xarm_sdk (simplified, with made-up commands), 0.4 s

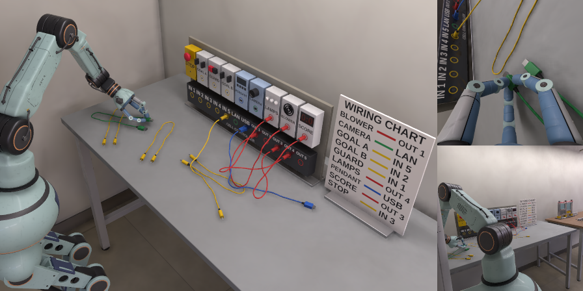R 497 158 37, 47 -63 -62, -39 48 -79, 11, tips 0 -10 144, 14 5 145, -15 5 146. Base. Camera -138 -1333 1044, 45 67 -59, 83 -56 -1
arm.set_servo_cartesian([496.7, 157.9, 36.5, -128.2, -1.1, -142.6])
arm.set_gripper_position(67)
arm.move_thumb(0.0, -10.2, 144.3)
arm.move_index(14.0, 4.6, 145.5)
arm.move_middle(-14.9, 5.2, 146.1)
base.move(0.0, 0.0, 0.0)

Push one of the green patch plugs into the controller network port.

arm.set_servo_cartesian([527.9, 106.2, 64.4, -138.8, -2.2, -134.9])
arm.set_gripper_position(100)
arm.move_thumb(0.0, -16.2, 147.1)
arm.move_index(13.6, 9.9, 147.2)
arm.move_middle(-13.0, 9.7, 147.3)
base.move(0.0, -0.2, 0.0)
